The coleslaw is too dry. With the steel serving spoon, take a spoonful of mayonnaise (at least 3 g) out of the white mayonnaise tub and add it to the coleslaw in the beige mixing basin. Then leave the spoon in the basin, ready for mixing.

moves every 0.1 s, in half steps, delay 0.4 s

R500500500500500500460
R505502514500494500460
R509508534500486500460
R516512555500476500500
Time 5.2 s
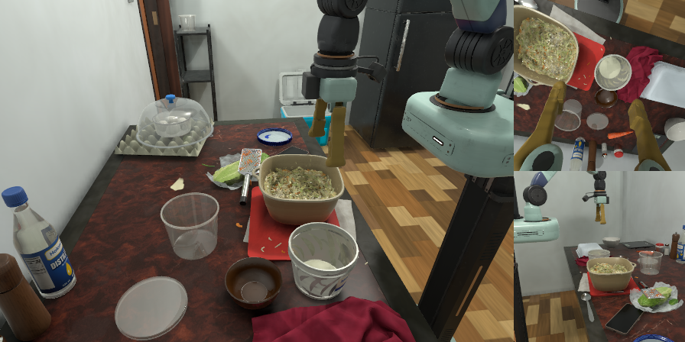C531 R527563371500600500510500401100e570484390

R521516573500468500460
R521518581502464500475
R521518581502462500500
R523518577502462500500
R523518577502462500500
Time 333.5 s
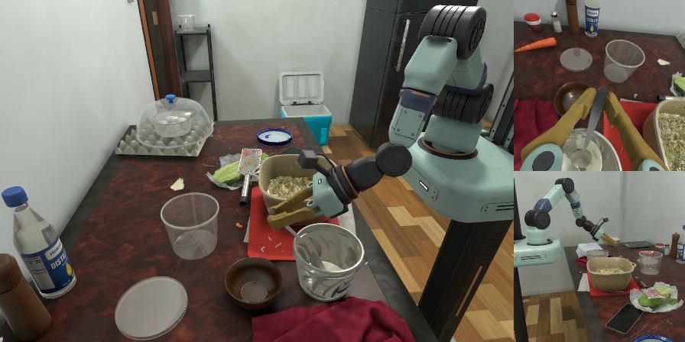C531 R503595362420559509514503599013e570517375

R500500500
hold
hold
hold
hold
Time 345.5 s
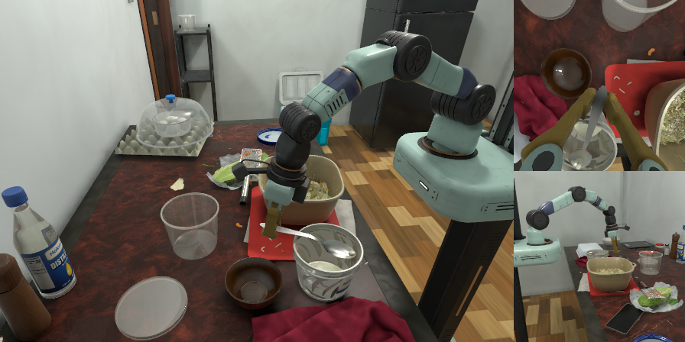C531 R503606367481598502532505595013e557526385

R493488518498510500500
R483476535498520500500
R482468551500528500500
R484468561500534500500
R490474564500538500500
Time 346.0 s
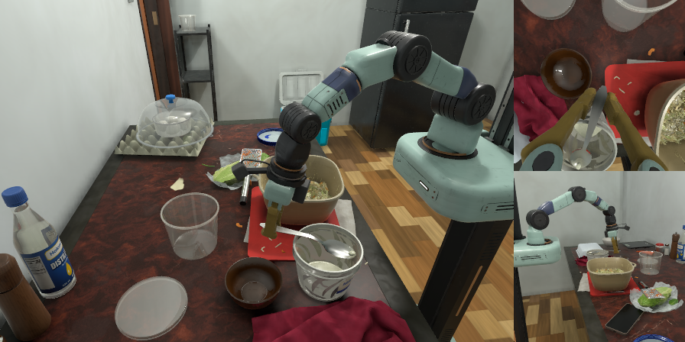C531 R503606367481598502532505595013e557526385

R501482566502538500500
R511488572502538502500
R517490579502538500500
R522490591504534500500
R526492601504532500500
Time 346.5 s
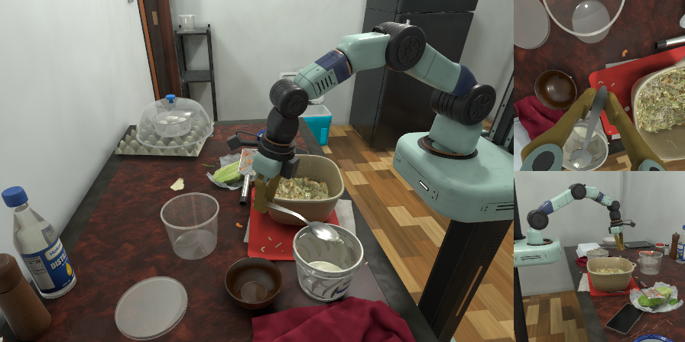C531 R499599380482598505556506583013e556523391

R528494605504528502500
R528496605506526502500
R528496605506522500500
R530496605506522500500
R530494605508522502500
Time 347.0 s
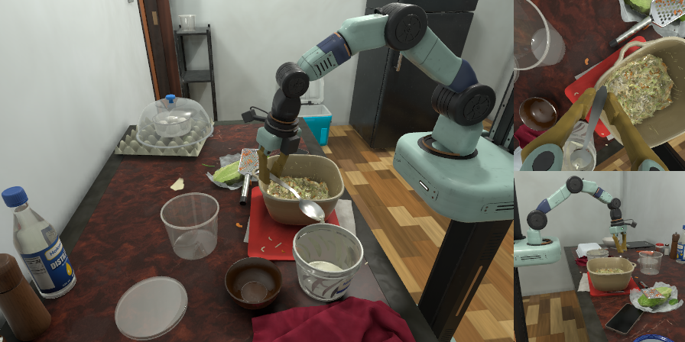C531 R504596403483598511579507561013e560516401

R530494603512522504500
R530494593518522505500
R525492577522520505500
R518492549522514505500
R509496524520510505500
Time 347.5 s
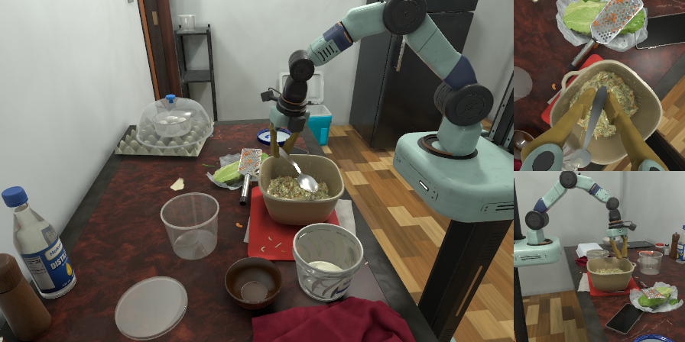C531 R512594431485597518590506542013e564512412

R502498506
hold
hold
R500500500500500500500
hold
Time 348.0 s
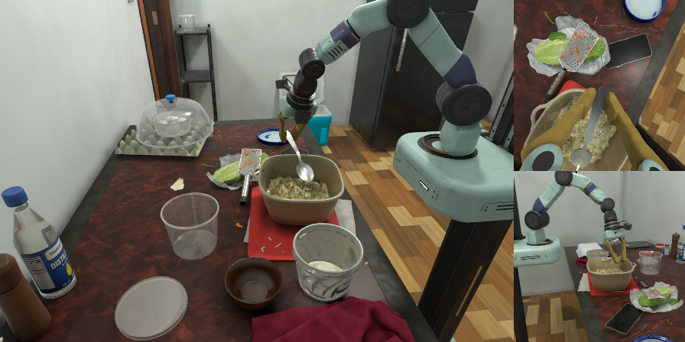C531 R518593448484592537596506529013e567510414

hold
hold
hold
R502500500
hold
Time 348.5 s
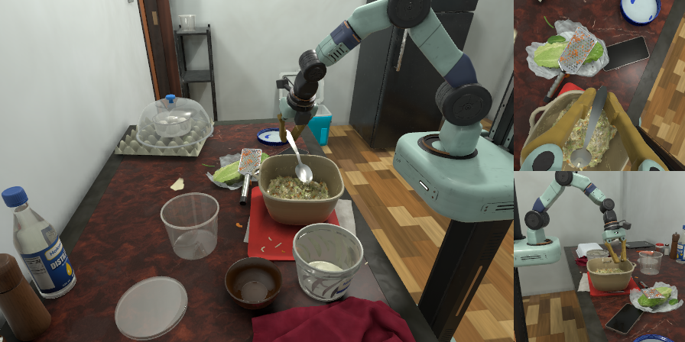C531 R518593448484591538596505528013e567510414

R502500500
hold
hold
hold
hold
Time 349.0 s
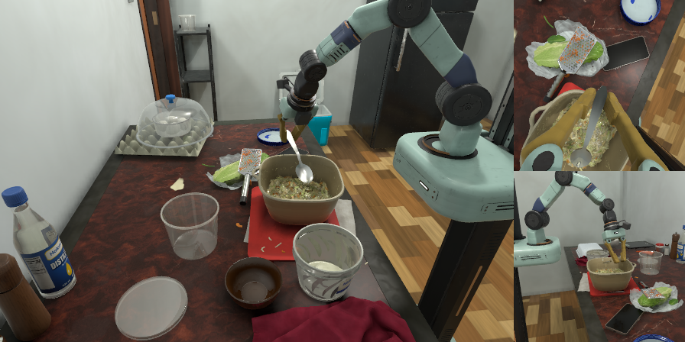C531 R518593448484591538596505528013e567510414

hold
R498492502510500502500
R494486502520502503500
R492480500526502505500
R492474498532502509500
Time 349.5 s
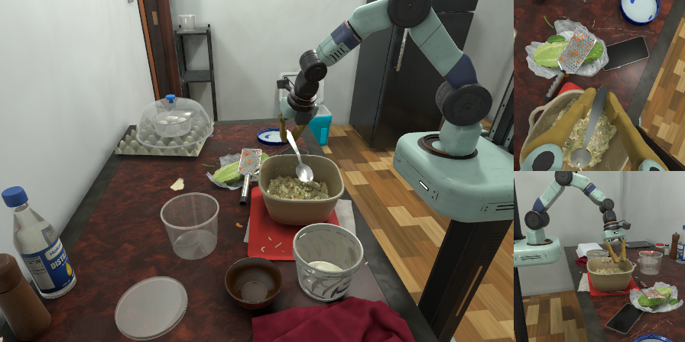C531 R518593448484591538596505528013e567510414

R492474496536502509500
R490474494536500509500
R490478492534500509500
R490480490534502509500
R491484486536502509500
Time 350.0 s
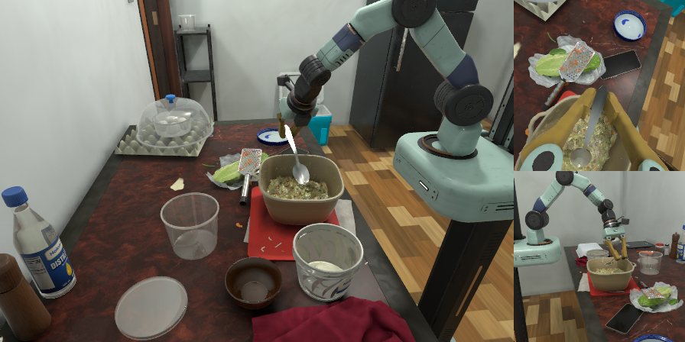C531 R517589448481581555596503528013e567509410

R493488484536502509500
R493496482534502509500
R493506480532502509500
R497526482524500507500
R501540482514498503500
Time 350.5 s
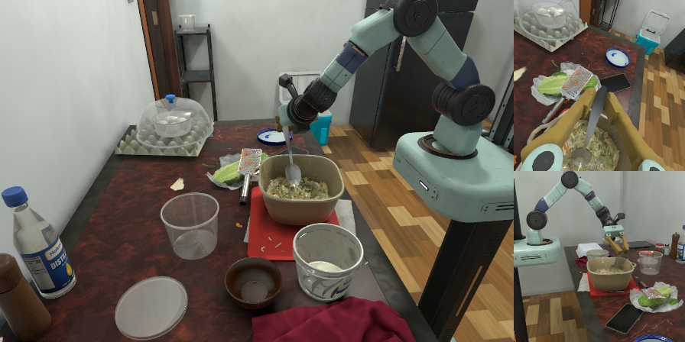C531 R514583445477557579596501528013e563512402

R507528468508500502500
R512506449508500502500
R514478447508500502500
R510458460508500502500
R505448480502502500500
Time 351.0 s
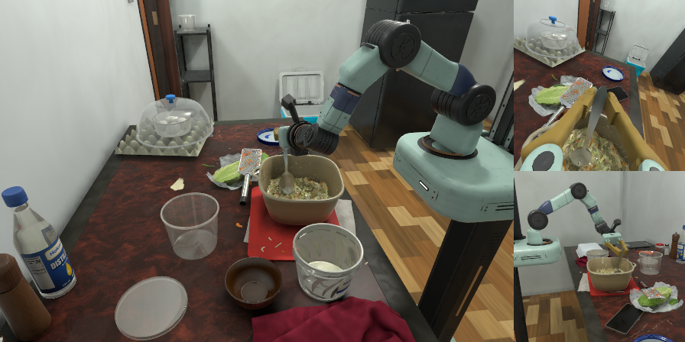C531 R513587440474534591596501527013e555524393

R502448496498502498500
R500456504496500498500
R500468506496500500500
R500484504
hold
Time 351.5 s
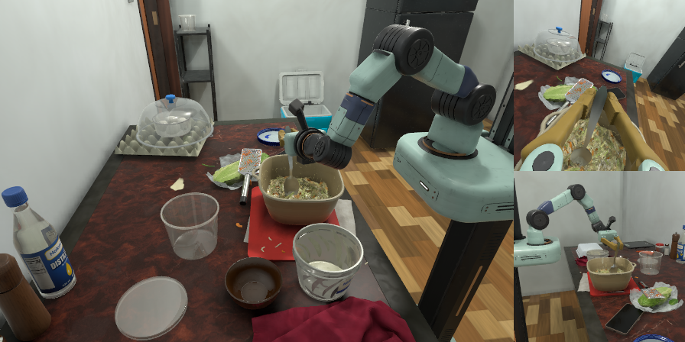C531 R515581429474528592596500528013e558523386

hold
hold
hold
hold
hold
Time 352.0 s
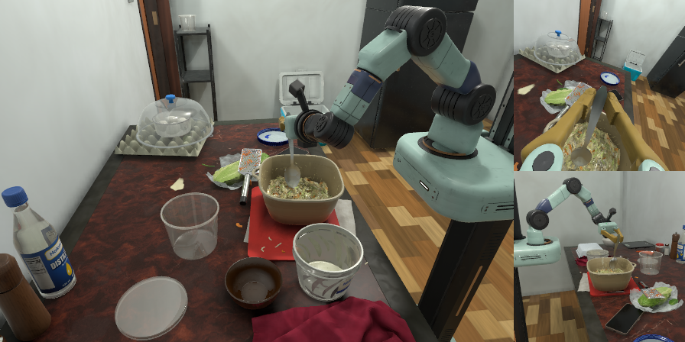C531 R515574430474530592596500527013e561517388

hold
hold
hold
hold
hold
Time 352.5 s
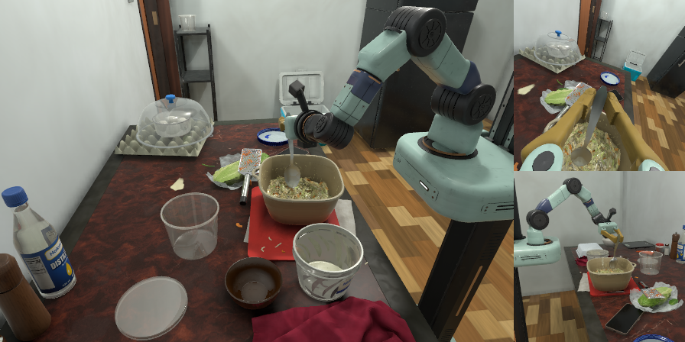C531 R515574430474530592596500527013e561517388

hold
hold
hold
hold
hold
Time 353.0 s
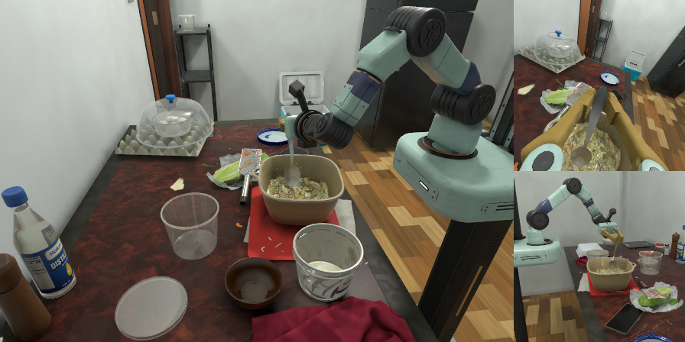C531 R515574430474530592596500527013e561517388

hold
hold
hold
hold
hold
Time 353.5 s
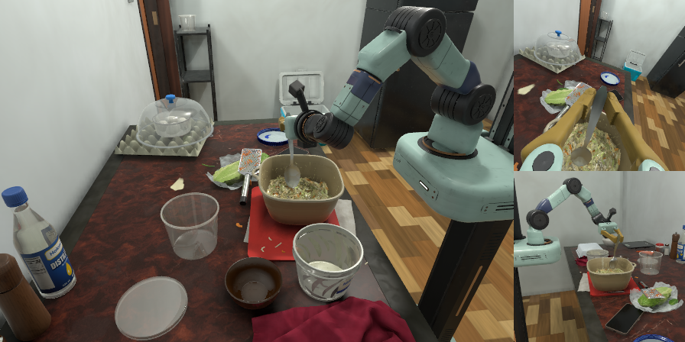C531 R515574430474530592596500527013e561517388

hold
hold
hold
hold
hold
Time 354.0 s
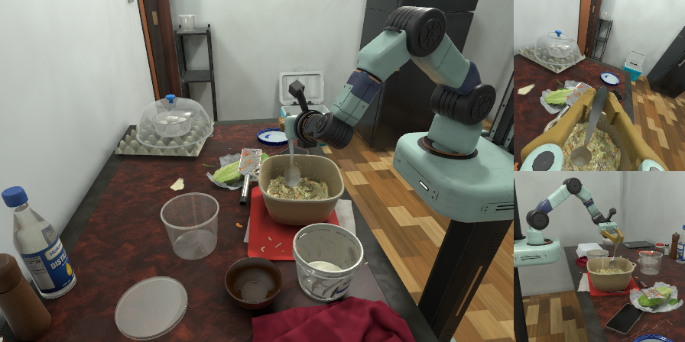C531 R515574430474530592596500527013e561517388

hold
hold
hold
hold
hold
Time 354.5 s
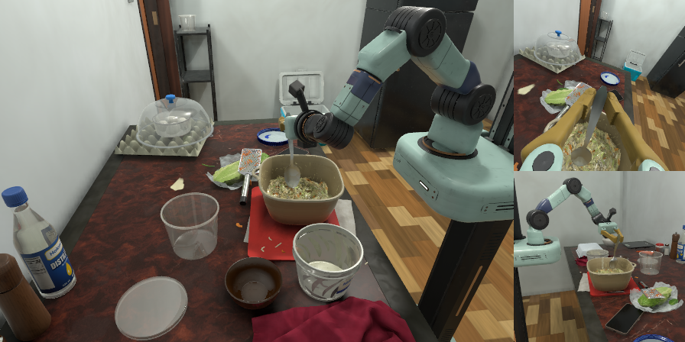C531 R515574430474530592596500527013e561517388

hold
hold
hold
hold
hold
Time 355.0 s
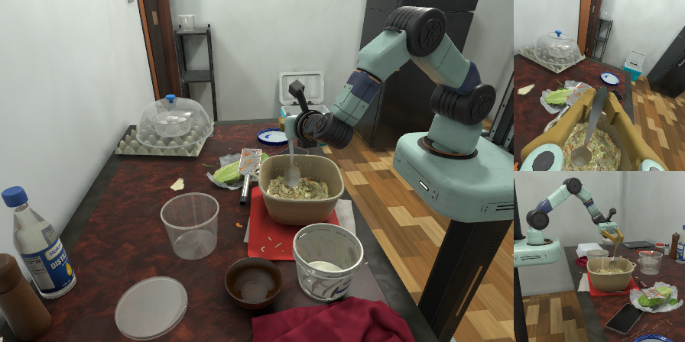C531 R515574430474530592596500527013e561517388

hold
hold
hold
hold
hold
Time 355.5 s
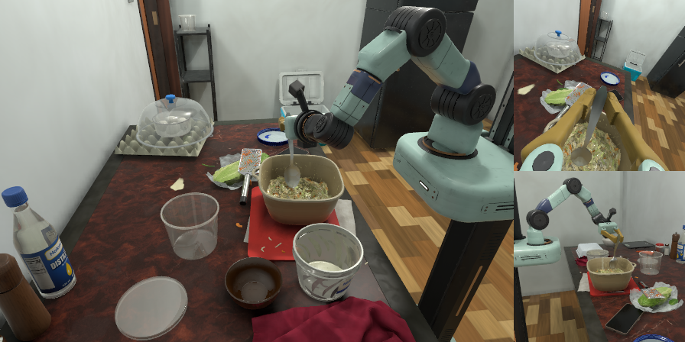C531 R515574430474530592596500527013e561517388

hold
hold
hold
hold
hold
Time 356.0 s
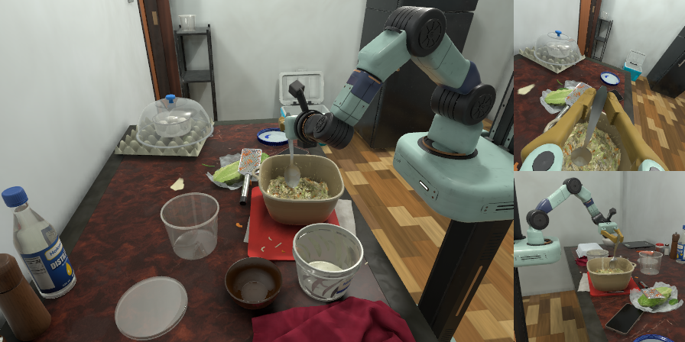C531 R515574430474530592596500527013e561517388

hold
hold
hold
hold
hold
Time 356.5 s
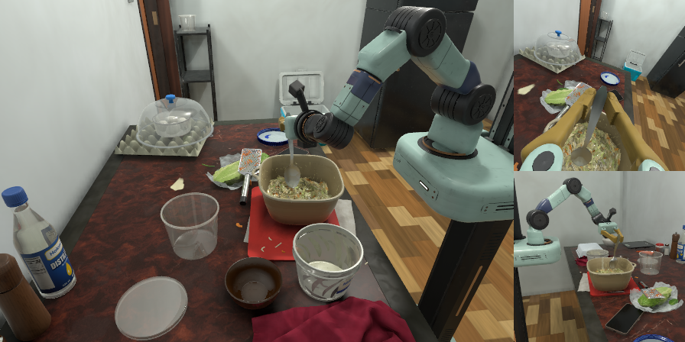C531 R515574430474530592596500527013e561517388

hold
hold
hold
hold
hold
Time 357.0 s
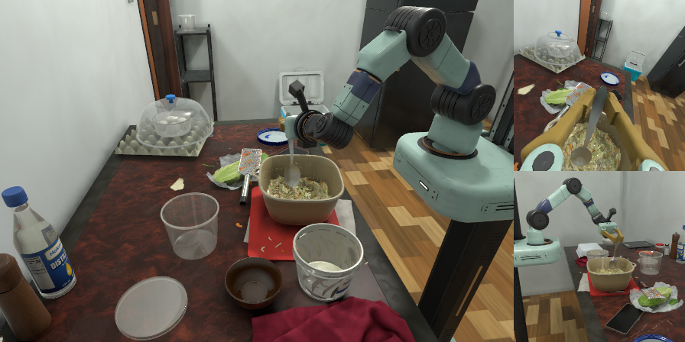C531 R515574430474530592596500527013e561517388

hold
hold
hold
hold
hold
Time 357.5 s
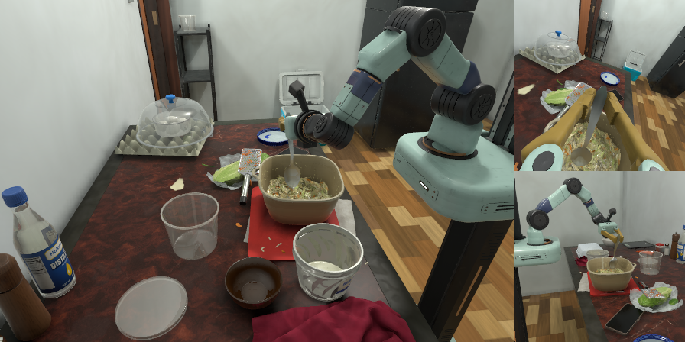C531 R515574430474530592596500527013e561517388

hold
hold
hold
R500482496496492498500
R498466488492484496500
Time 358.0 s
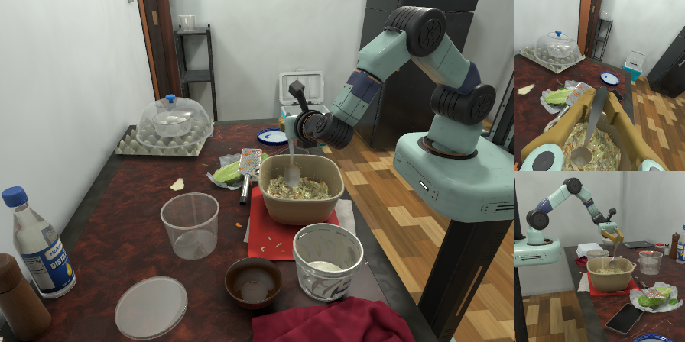C531 R515574430474530592596500527013e561517388

R499454478488476494500
R499452464486470495500
R496462438488468496500
R495476414494466496500
R494488400496466498500
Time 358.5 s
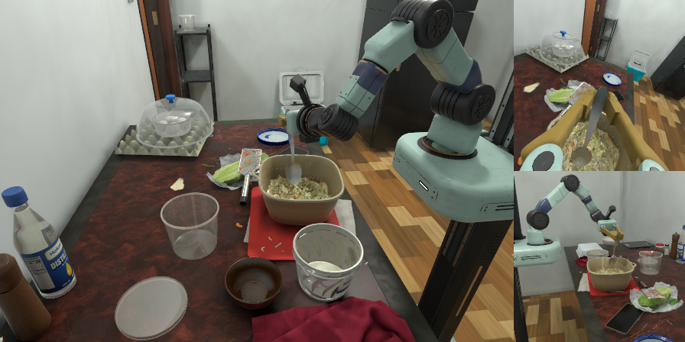C531 R515570429469534589594500533013e565513390

R496496396496468498500
R498500394498468498500
R498502394498468498500
R498506392498468500500
R496510394498468498500
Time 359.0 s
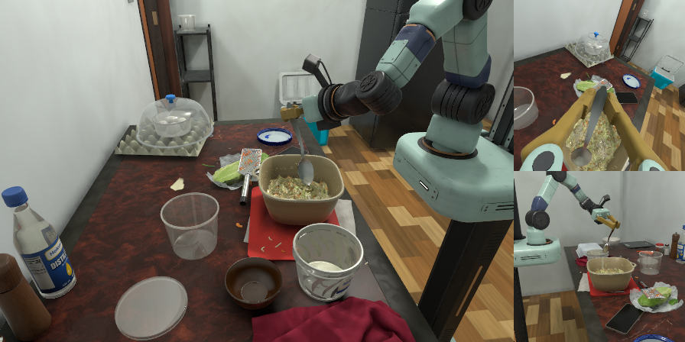C531 R514562411446542573581501559013e579504389

R492524398498466496500
R486542408496464494500
R477566435494464492500
R470586461494466490500
R467598477493468486500
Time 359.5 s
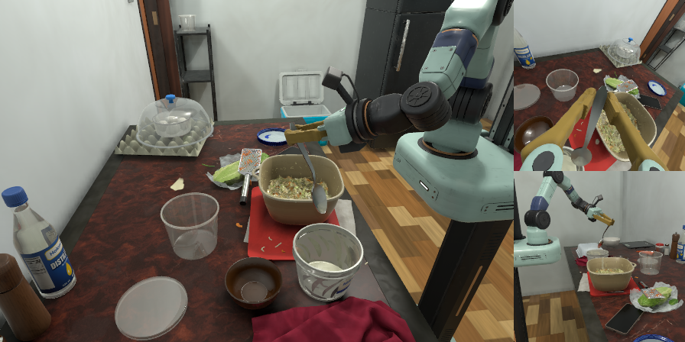C531 R513563380427544552558501581013e582507380

R469600485493470486500
R478584491494476488500
R486562495496482490500
R494532496496490494500
hold
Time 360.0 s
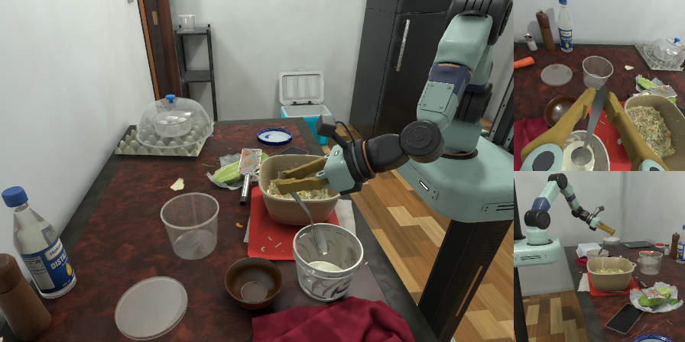C531 R507580367419551529534501594014e577512376

R500502500
hold
hold
R500500502
hold
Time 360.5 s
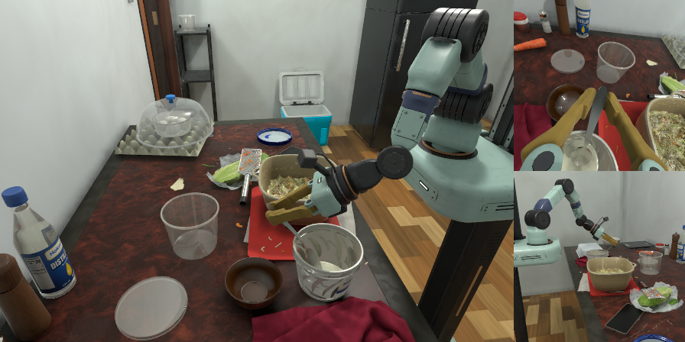C531 R503594365419557516521503598013e571517375

hold
hold
hold
hold
hold
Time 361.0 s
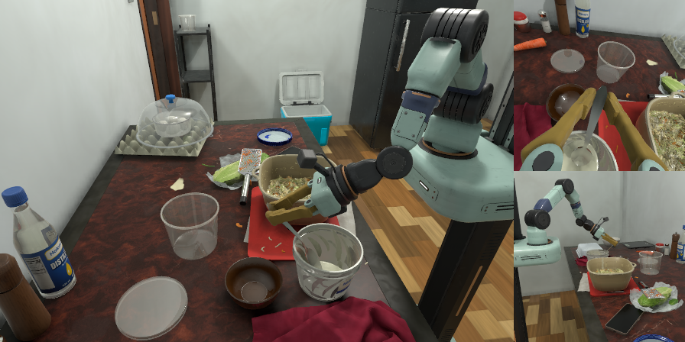C531 R503594365419557516521503598013e571517375

hold
hold
R502496498502498510500
R506494494505494520500
R508492490507492524500
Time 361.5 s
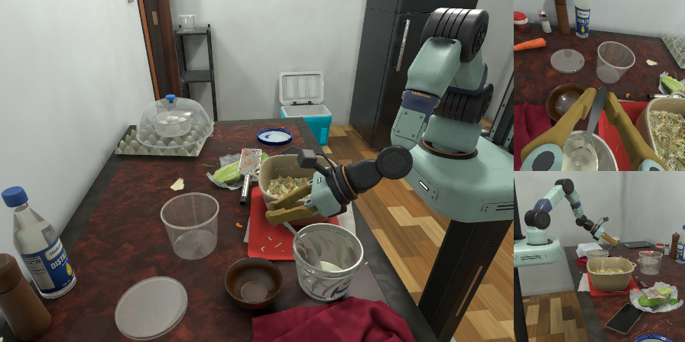C531 R503594365419557516521503598013e571517375

R510494490507494522500
R512500492505496522500
R514508495503498518500
R506516500500500498500
R496522502497500476500
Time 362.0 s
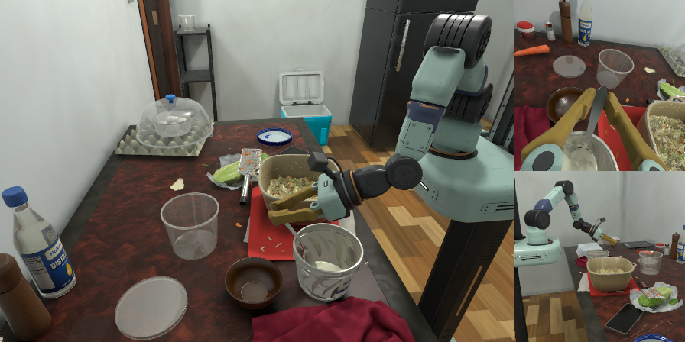C531 R504593364413547515518502598013e571519372

R494528502493500468500
R494526502493500468500
R488522502493500470500
R480518505493500472500
R474518507493500470500
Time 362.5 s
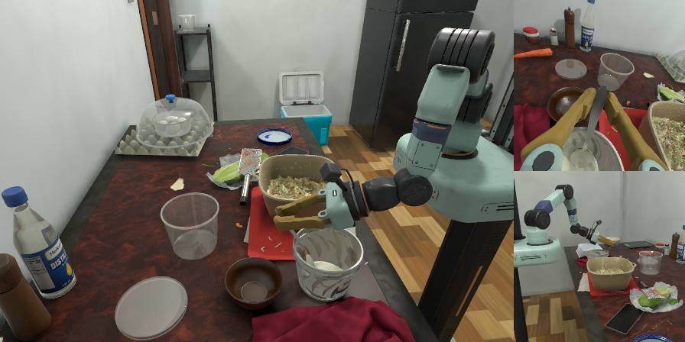C531 R506596363412546514516501599014e570522370

R472520509493500468500
R472522507493500468500
R474524505493500468500
R482520503495498474500
R498514498495498480500
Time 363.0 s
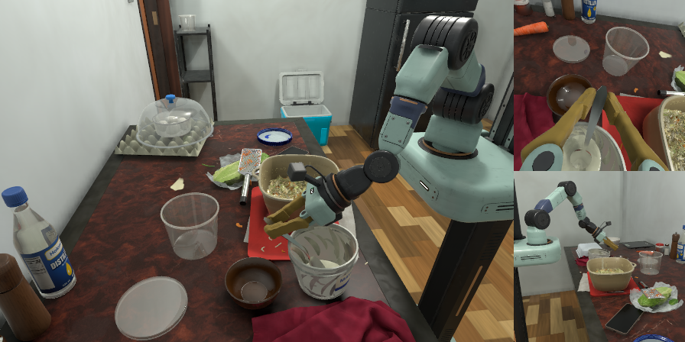C531 R502602364427567511517503599014e567520376

R510510498495498486500
R516508497498500488500
R516508497498500488500
R516508497498500488500
R512508498498500490500
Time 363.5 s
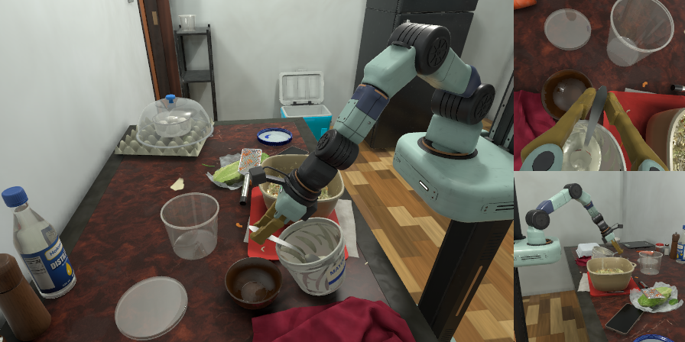C531 R497607365446584506518504598014e561523381

hold
hold
hold
hold
hold
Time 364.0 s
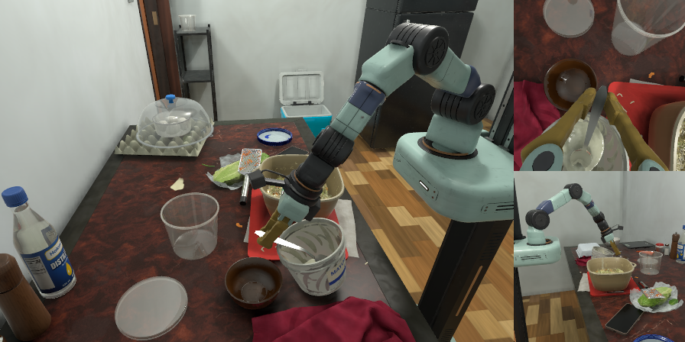C531 R501609364455589503518505598014e561523381

hold
hold
hold
hold
hold
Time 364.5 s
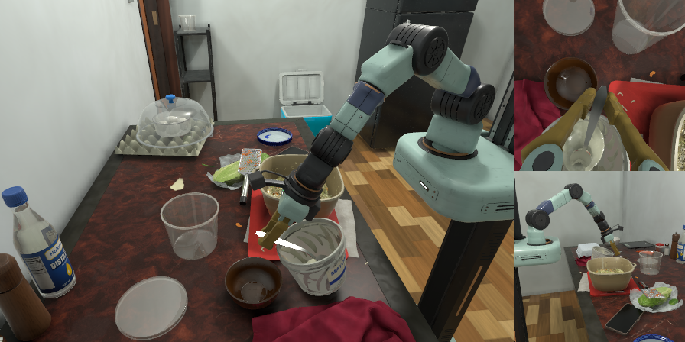C531 R501609364455589503518505598014e560523381

hold
R498500502500500498500
R496500502500500496500
R494500502498500494500
R494500500498500492500
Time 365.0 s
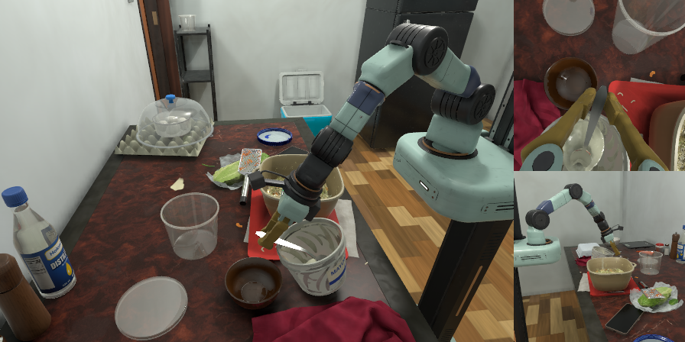C531 R501609364455589503518505598014e560523381

R494502502498500492500
R494502502498500492500
R494500502498500490500
R494500500498500490500
R494502502498500492500
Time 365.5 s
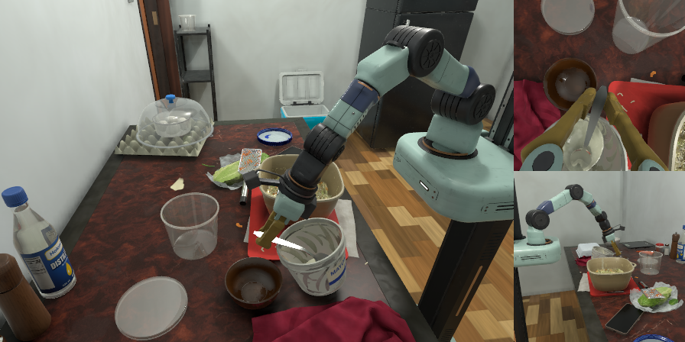C531 R500609365459591503518505598014e559524382

R496500502498500492500
R504496500
R510492498
R512490496
R512492498500500498500
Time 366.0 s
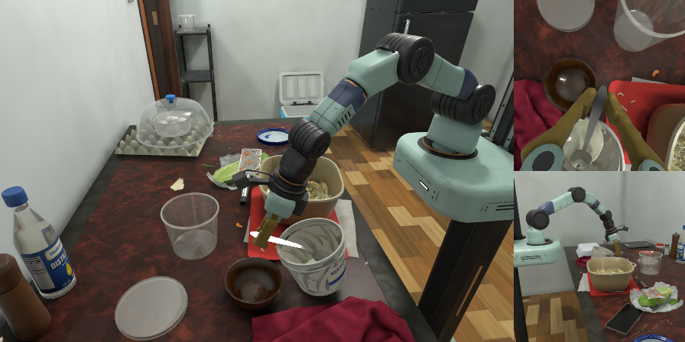C531 R498610365466594501519506598014e557527383

R512496498500500496500
R512498500500500494500
R506498506500506492500
R500496512498512490500
R505492514496516488500
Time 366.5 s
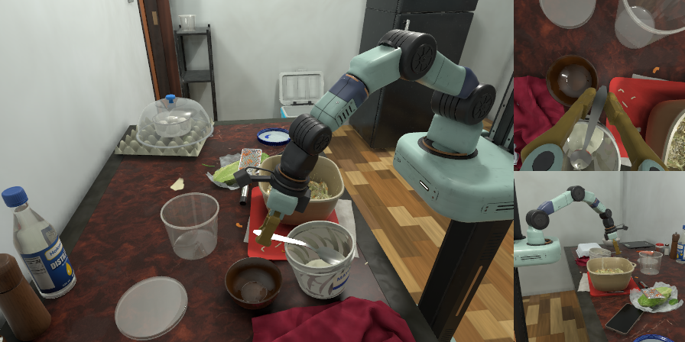C531 R500608364469595500519506598014e558525383

R511490514496516488500
R508492510498510492500
R504496504500504496500
hold
hold
